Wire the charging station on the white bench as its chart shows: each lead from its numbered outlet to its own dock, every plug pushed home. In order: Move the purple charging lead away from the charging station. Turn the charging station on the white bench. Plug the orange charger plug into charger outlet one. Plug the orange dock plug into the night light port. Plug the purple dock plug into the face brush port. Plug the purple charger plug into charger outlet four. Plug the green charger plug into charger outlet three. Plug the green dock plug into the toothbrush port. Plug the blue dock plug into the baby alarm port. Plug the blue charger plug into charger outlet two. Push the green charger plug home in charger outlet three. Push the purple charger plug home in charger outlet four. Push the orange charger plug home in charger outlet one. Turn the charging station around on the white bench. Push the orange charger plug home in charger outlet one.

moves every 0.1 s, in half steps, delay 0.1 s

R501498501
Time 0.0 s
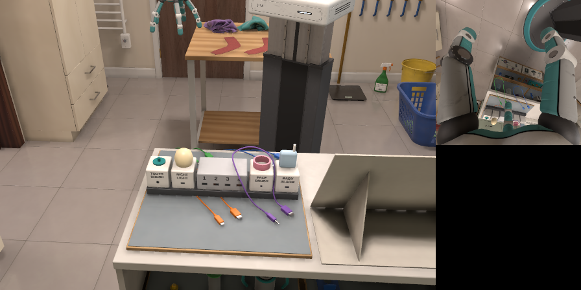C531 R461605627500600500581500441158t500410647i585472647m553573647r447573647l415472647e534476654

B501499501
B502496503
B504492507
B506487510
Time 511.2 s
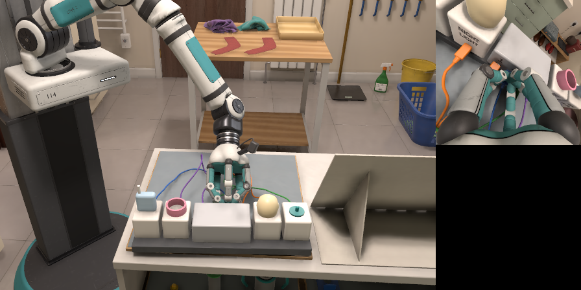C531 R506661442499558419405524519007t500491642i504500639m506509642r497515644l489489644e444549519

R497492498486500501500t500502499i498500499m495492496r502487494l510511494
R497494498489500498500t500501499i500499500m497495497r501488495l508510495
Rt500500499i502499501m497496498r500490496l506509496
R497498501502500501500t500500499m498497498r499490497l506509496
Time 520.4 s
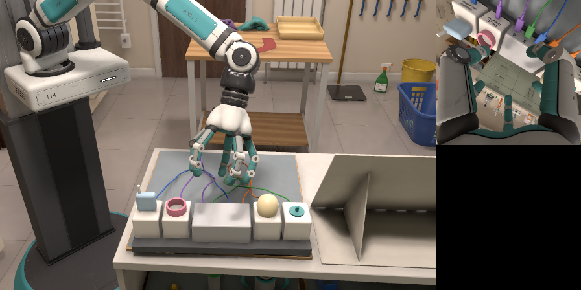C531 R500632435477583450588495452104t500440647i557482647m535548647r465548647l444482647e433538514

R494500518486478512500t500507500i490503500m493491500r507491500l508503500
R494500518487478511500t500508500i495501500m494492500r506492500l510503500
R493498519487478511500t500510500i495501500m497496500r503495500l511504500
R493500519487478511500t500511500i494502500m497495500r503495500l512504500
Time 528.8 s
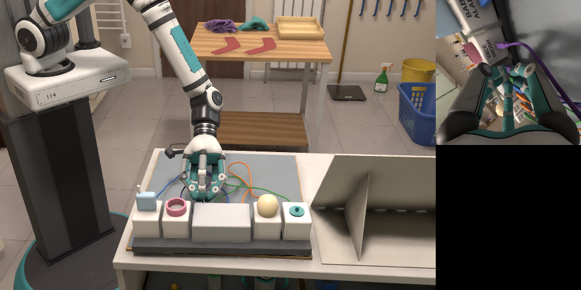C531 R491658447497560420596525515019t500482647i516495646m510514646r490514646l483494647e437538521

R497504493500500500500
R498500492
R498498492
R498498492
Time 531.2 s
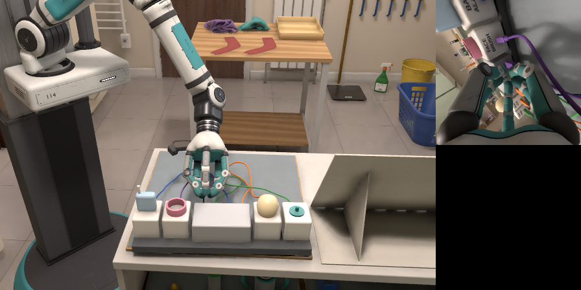C531 R494656448498560420596525516018t500482647i515494647m508513646r490514646l483494647e437538523

R569498494
R564502494
R554502495
R533504496
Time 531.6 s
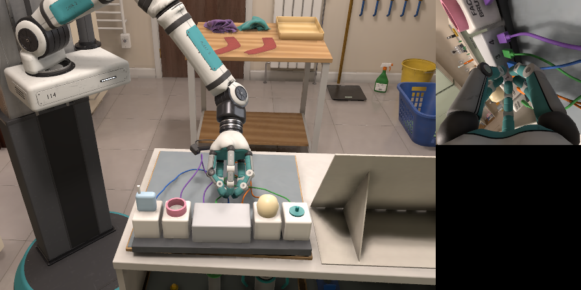C531 R509656447497560420596525516019t500482647i516494647m510514647r490514646l483494647e443545523

R513504498
R503502499
hold
hold
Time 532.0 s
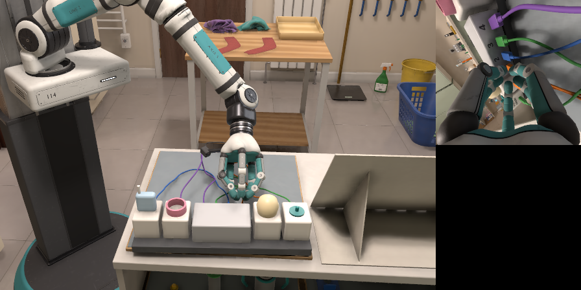C531 R514657447497560420596525516019t500482647i516494647m510514647r490514646l483494647e445549523

hold
R497504498
R497508498
R498512499
R498510499
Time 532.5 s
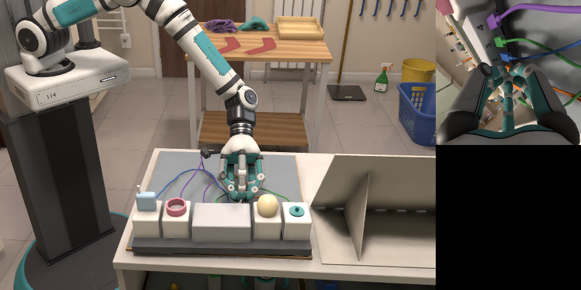C531 R514658447498560420596525516019t500482647i516494647m510514647r490514646l483494647e446550522

R496506495
R495500492
R495498492
R495498492
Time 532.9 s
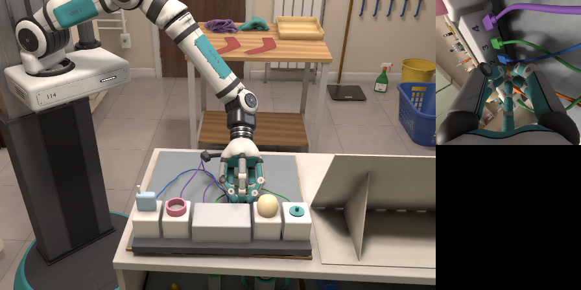C531 R514660446498560420596525516019t500482647i516494647m510514647r490514646l483494647e446551522

R496496491
R496496491i500500499
R496496491i498500499
R496496488
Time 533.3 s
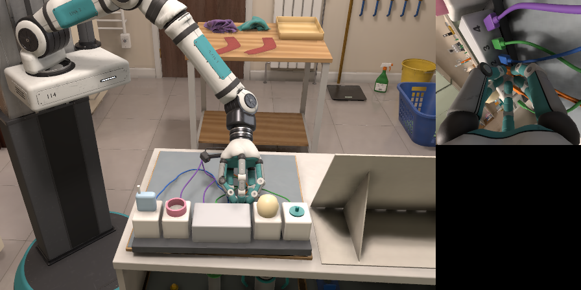C531 R514660445498560420596525516020t500482647i519495648m511515647r490514646l483494647e446551521

hold
Ri495499498m497498499
Ri494499498m496498499
hold
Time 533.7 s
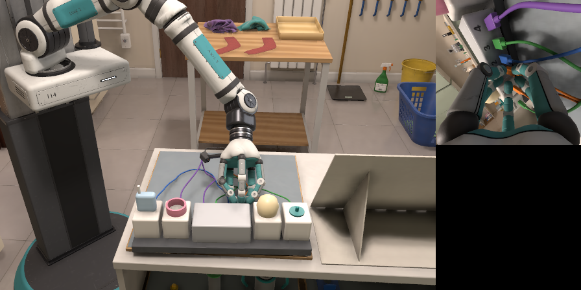C531 R514660444498561421596525516021t500482647i520495648m513515647r490514646l483494647e446551521

Ri493499498m495497499
hold
R495496492i492499498
R497498498i492499497m495497498
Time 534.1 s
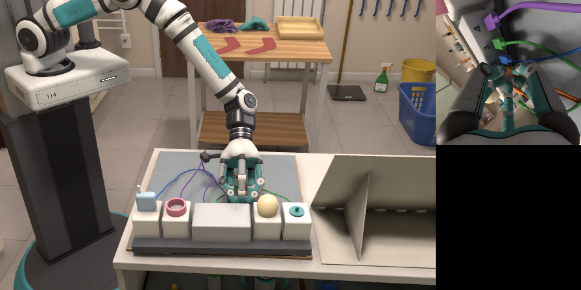C531 R514660444498561421596525516020t500482647i519495648m512515647r490514646l483494647e446551521

R497498505i492499497m495497498
R497494510
R497486512
R496476514i500501500m499499499
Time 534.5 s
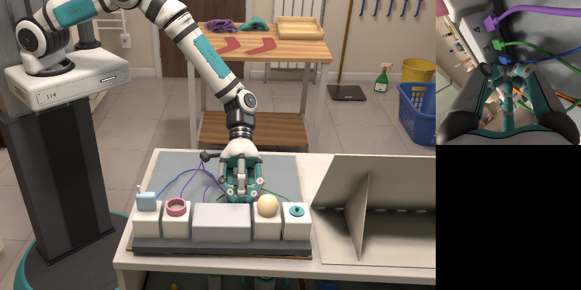C531 R513659445498560420596525516018t500482647i513493645m508513646r490514646l483494647e446551522

R496468511i504501502m502501501
R495470504i505501502m503502501
R496474500
R497464498
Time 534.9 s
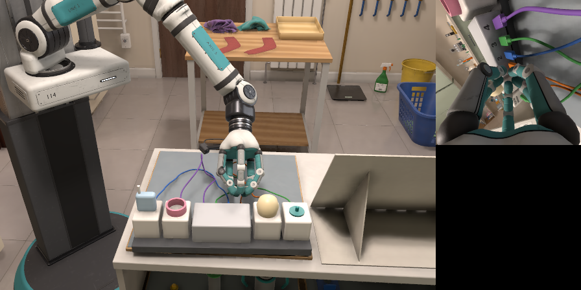C531 R513654448498560420596525516018t500482647i515495646m509513646r490514646l483494647e444547523

R497450498501504498500t500499500i502499500m502502500r499501501l499500500
R495444497503508495500t500497500i504499500m502503500r498503501l497499500
R495448492504512493500t500499500i502500500m501501500r499501501l499500500
R494456487506516490500t500496499i504499500m502503500r498503500l496499500
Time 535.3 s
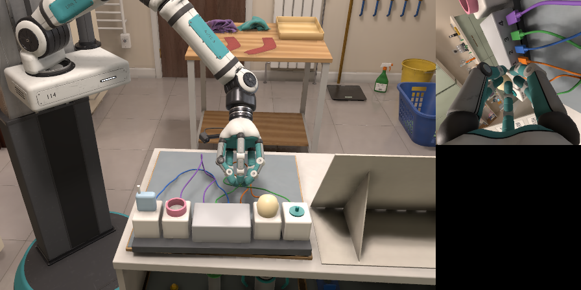C531 R513645447497561421596523514021t500481647i517494647m511515646r489515647l482494647e441542524

R491462483507520488500t500499500i501500500m501501500r499501500l499500500
R490464482508524486500t500496500i504498500m503504500r497503500l496499500
R491466483508524486500t500499500i502499500m501502500r499501500l499500500
R491468483508522486500t500496500i505498500m503504500r497504500l495499500
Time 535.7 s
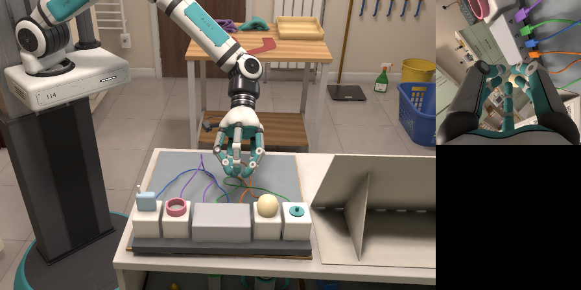C531 R512637444491565425599514500027t500478647i520494647m512517646r487517647l480493647e438539523

R491472483508522486500t500499500i501500500m501501500r499501500l499499500
R490478485510522487500t500496500i504499500m503503500r498504500l496498500
R490486485512522488500t500499500i501500500m501501500r499501500l499499500
R489492484513522487500t500496500i504499500m503504500r497504500l495499500
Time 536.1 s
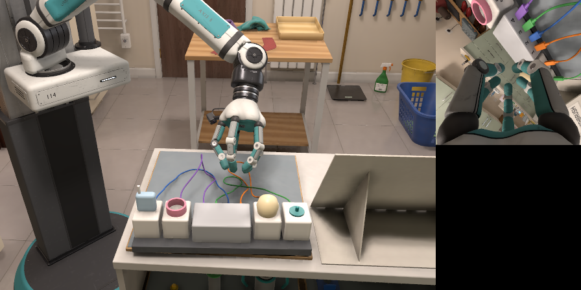C531 R510631441486572432599505484033t500475647i523492647m515520646r485520647l477492647e437538521

R489494484513522487500t500499500i501499500m501501500r499501500l498500500
R490494485513522489500t500496500i504498500m502503500r498504500l496499500
R490496485513522489500t500499500i501499500m500501500r500501500l499500500
R490498485514520488500t500495500i505499500m502504500r498503500l496499500
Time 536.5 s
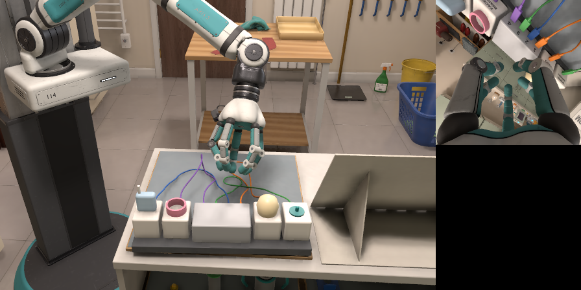C531 R509630437482579442595498468040t500472647i526491647m517523646r484523647l473491647e436540517

R489498484514520488500t500499500i501500500m501501500r499501500l499499500
R489496484514520488500t500496500i504499500m503504500r497503500l496498500
R490496482514520488500t500499500i501500500m501501500r499501500l499499500
R490498482514520488500t500496500i504499500m503504500r497504500l496499500
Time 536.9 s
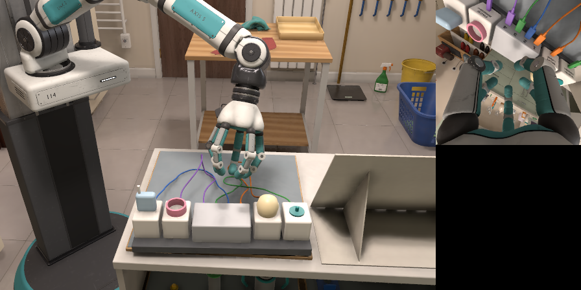C531 R507631434481586453588494453046t500469647i529490647m518525646r482525647l471490647e436542512

R490500482514518488500t500499500i501500500m501501500r499501500l499500500
R489498484516518489500t500496500i504498500m502503500r497504500l496499500
R489496484517518487500t500499500i502499500m501501500r499501500l498500500
R489498484515518486500t500496500i505498500m502503500r498503500l495499500
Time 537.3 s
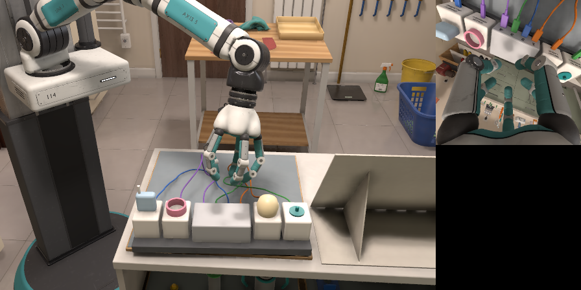C531 R505631431483593466580493440052t500466647i532490647m520528646r480528647l468490647e434545507

R487502483516518489500t500499500i501500500m501501500r500501500l499500500
R490504482516518489500t500496500i504499500m502503500r498503500l496498500
R491504480517516487500t500499500i501500500m501501500r499501500l499499500
R489506484517516487500t500496500i504499500m503504500r497504500l496498500
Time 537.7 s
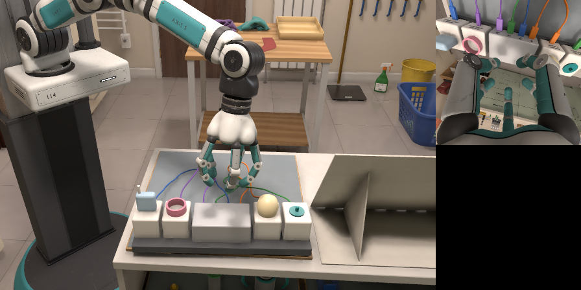C531 R504632428488597480570494429058t500463647i535488647m522530647r478530647l465489647e433548502

R487508483517516487500t500499500i501500500m501501500r499501500l499500500
R488512486517514487500t500496500i504499500m502503500r498503500l496499500
R489514487514512488500t500499500i501500500m500501500r499501500l499500500
R492518490510510492500t500496500i504498500m502503500r497503500l496499500
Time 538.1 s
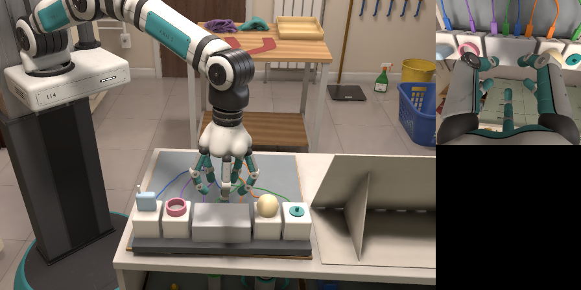C531 R502634424496600494561497421064t500460647i538488647m524532647r476532647l462488647e431552496

R494522494508506495500t500493500i506498500m504505500r496505500l494498500
R495520497505504496500t500490500i509497500m506508500r494508500l491497500
R494514499t500489500i511497500m507509500r494509500l489496500
R497506501t500489500i512496500m507510500r493510500l488496500
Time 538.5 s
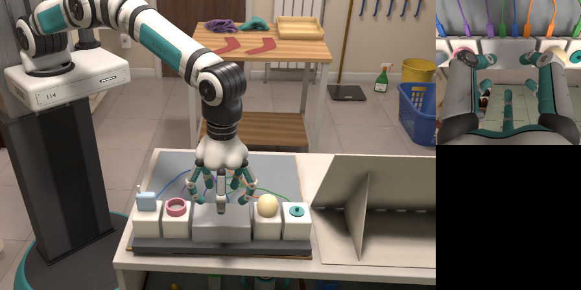C531 R502639423500600500556500417077t500453647i544486647m527537647r473537647l456486647e430555493

Rt500489500i512496500m507510500r493510500l488496500
Rt500489500i512496500m507510500r493510500l488496500
Rt500489500i511496500m507510500r493510500l489496500
Rt500489500i511496500m507510500r493510500l489496500
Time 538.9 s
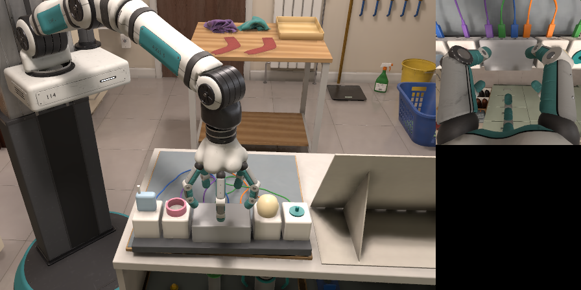C531 R502640423500600500556500417105t500439647i557481647m535549647r465549647l442481647e430556493

Rt500488500i511496500m507510500r493510500l489497500
Rt500488499i511496499m507510499r493510499l489497499
Rt500488499i511496499m507509499r493509499l489497499
Rt500489500i511497500m507509500r493509500l489496500
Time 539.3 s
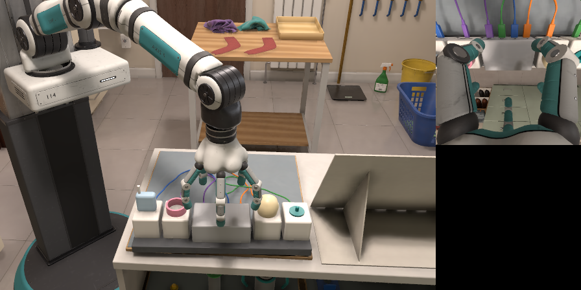C531 R502640423500600500556500417134t500425647i571477647m544560647r456560647l429477647e430555493

Rt500489500i512497500m507509500r493509500l488496500
Ri508498500
R496496502r498503500
Rm501501500
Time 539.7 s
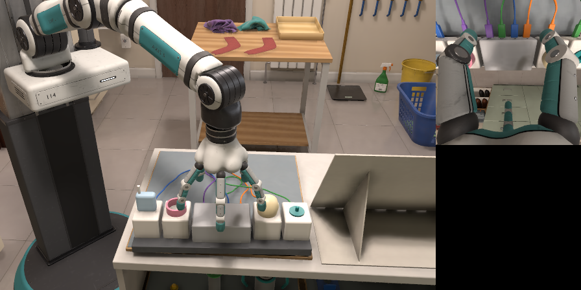C531 R502640423500600500556500417158t500411647i585473647m552572646r448572647l415472647e430555493

hold
hold
hold
R497522498
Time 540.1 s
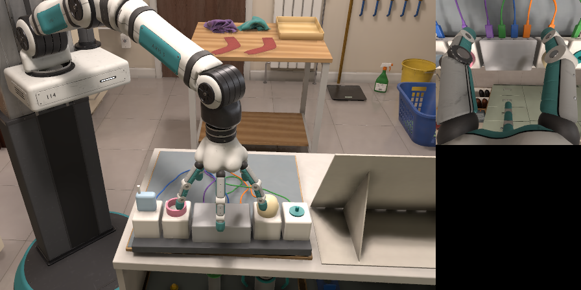C531 R502640423500600500556500417158t500410646i586472646m553573646r447573647l414472647e430555493

R497546498502500501500
R497558501
R499554502
R496546502
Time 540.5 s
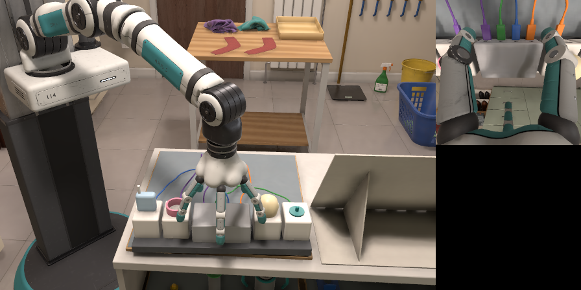C531 R502650423500600501556501417158t500410646i586472646m553573646r447572647l414472647e431560492

R495536501
R496518500
hold
hold
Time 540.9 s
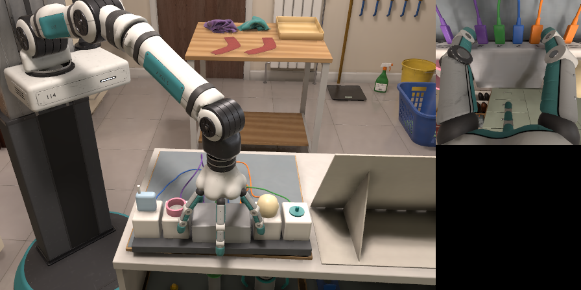C531 R502656423500600501556501417158t500410646i586472646m553573646r447572647l414472647e432563491

R497498501
R497504501
R497508501
R497508501
R497506501
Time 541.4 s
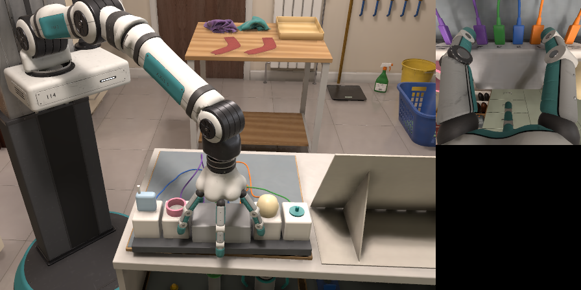C531 R502657423500600501556501417158t500410646i586472646m553573646r447572647l414472647e432564491

R496506500
R497504498
hold
R497500501
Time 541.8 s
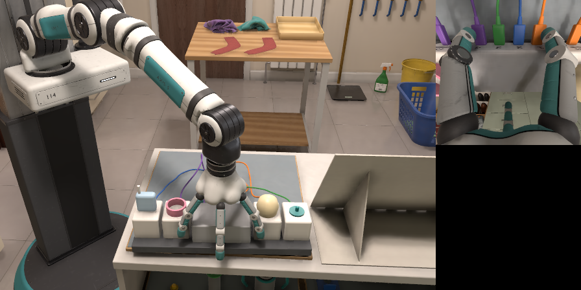C531 R501659423500600500556501417158t500410646i586472646m553573646r447572647l414472647e432565491

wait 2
Rt500502500i498500500m498498500r501499500l502501500
R497500501t500506500i495501500m497496500r503496500l505502500
Rm497496500
Rt500505500i495502500m497496500r502497500l504501500
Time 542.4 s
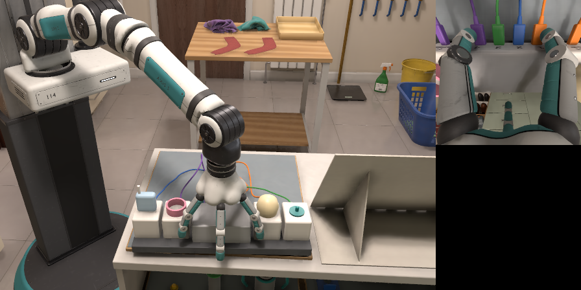C531 R502660423500600501556501417158t500412647i584473647m551571647r448571647l417473647e432565491

Rt500504500i495502500m497496500r502497499l504501500
Ri495502500m497496500r502497500l504501500
Rt500503500i495502500m497496500r502497500l504501500
Rt500503501i494502501m497496500r503496500l504501500
Rt500504501i494502501m497496500l504501500
Rt500504500i494502501m497496500r503497500l504501500
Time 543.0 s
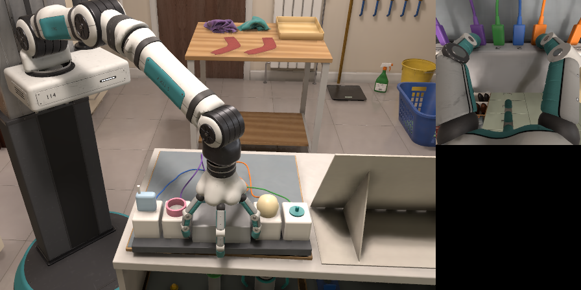C531 R502660423500600501556501417142t500419647i576475646m545562647r454564647l425476647e432565490

Rt500504500i499500501m497496500r503497500l504501500
Rt500499500m501500500r503497500l504501500
Rm501501500r502496500l499500500
Rr502496500l499500500
Ri500501500r502496500
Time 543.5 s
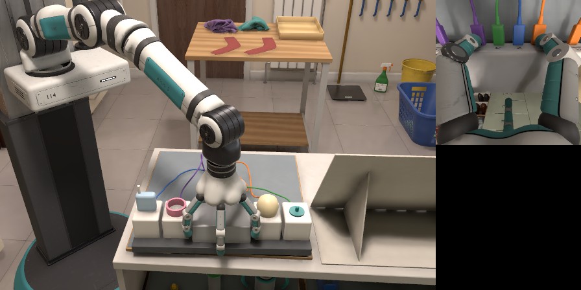C531 R502660423500600501556501417137t500419647i576475647m545562646r457558647l428476647e432565490

Rr503496500
hold
Rr503496500
Rr503496500
hold
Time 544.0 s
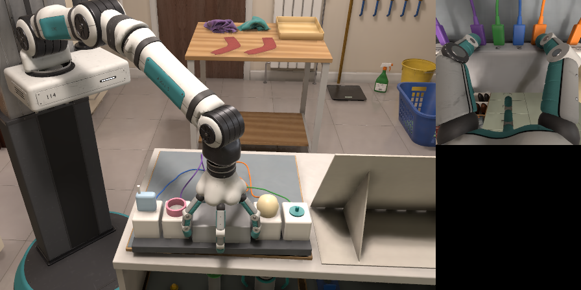C531 R502660423500600501556501417133t500419647i577475647m545562646r461554647l428476647e432565490

Rr503496500
Rr503496500
Rr503496500
Rr503496500
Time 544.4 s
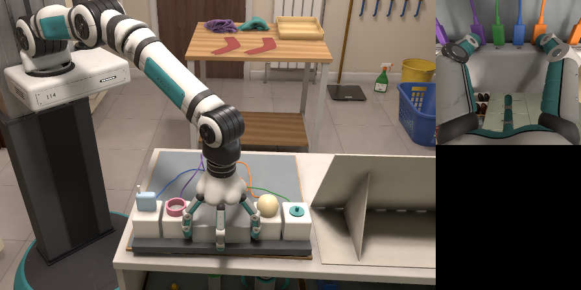C531 R502660423500600501556501417130t500419647i577475647m545562646r464549647l428476647e432565490

Rr503496500
Rr503496500
Rr503496500
Rr503496500
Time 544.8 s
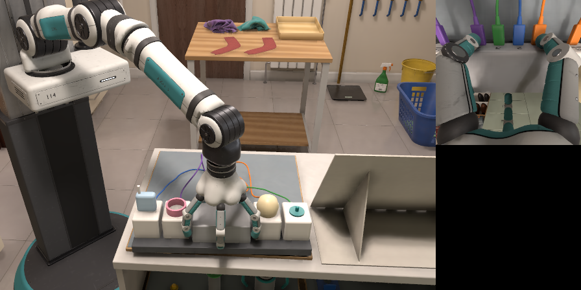C531 R502660423500600501556501417126t500419647i577475647m545562646r467545647l428476647e432565490

Rr503496500
Rr503496500
Rr503496500
Rr503496500
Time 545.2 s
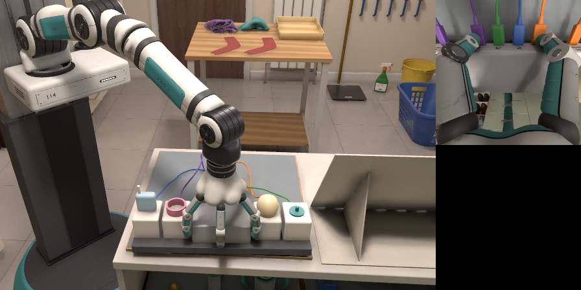C531 R502660423500600501556501417123t500418647i577475647m545562646r470540647l428476647e432565490

Rr503496500
Rr503496500
Rr503496500
Rr503496500
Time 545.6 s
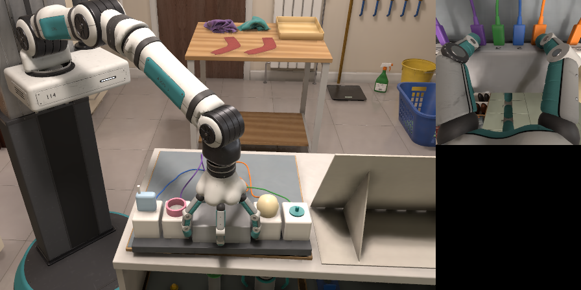C531 R502660423500600501556501417119t500418646i577475647m545562646r474536647l428476647e432565490

Rr503496500
Rr503496500
Rr503496500
Rr503496500
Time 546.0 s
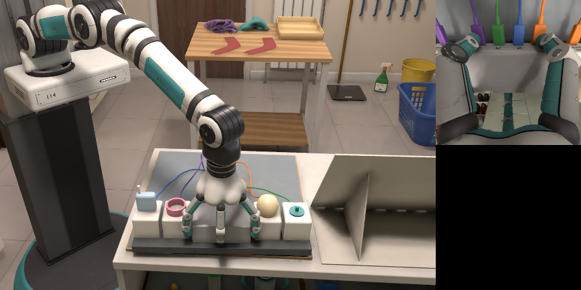C531 R502660423500600501556501417116t500418646i577475647m545562646r477531647l428476647e432565490

Rr503496500
Rr503496500
Rr503496500
Rr503496500
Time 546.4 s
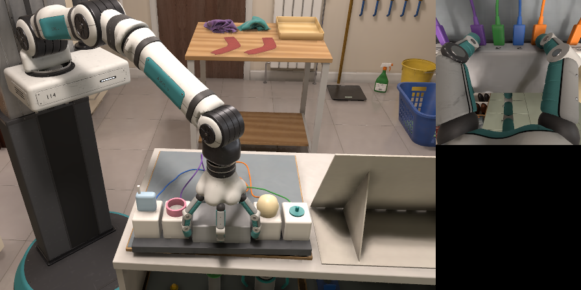C531 R502660423500600501556501417112t500418646i577475647m545562646r480527647l428476647e432565490

Rr503496500
Rr503496500
Rr503495500
Rt500517501i489504502m493490502r506492496l510504501
Rt500532500i467511502m480472500r516478485l532511500
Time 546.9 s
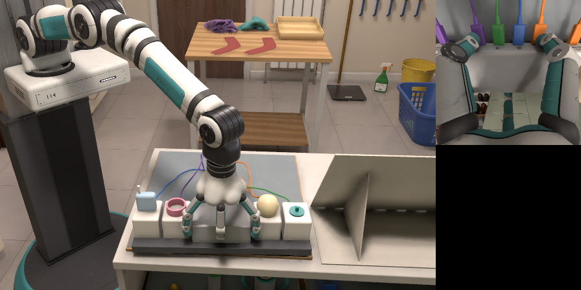C531 R502660423500600501556501417109t500417646i577475647m545562646r483523648l428476647e432565490

Rt500545496i447517495m468456492r524467470l550516492
Rt500545495i443518492m465452489r527464465l555517489
Ri445518492
Rt500542496i446519492m465453488r527463464
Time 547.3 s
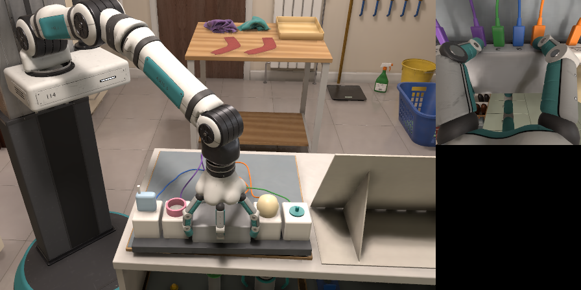C531 R502660423501600501556500417102t500425646i571476647m544560647r483523647l431478647e432565490

Ri447519492m464453488r526464466
hold
Ri448520492
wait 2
R498496496i448521492m463454489l554517489
R497492498
R497488498i449522492
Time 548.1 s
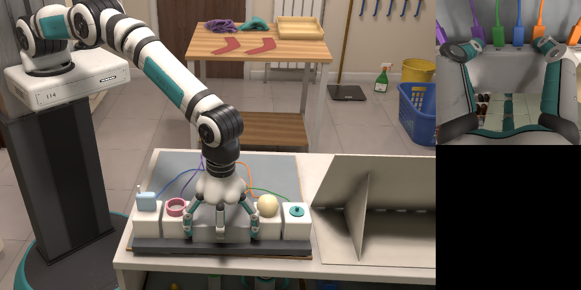C531 R502659423501600501556501417102t500426646i571476647m544560647r483523647l431479647e432565490

R498482496
R498478496
R498474496
R498468496i450523492m463454488
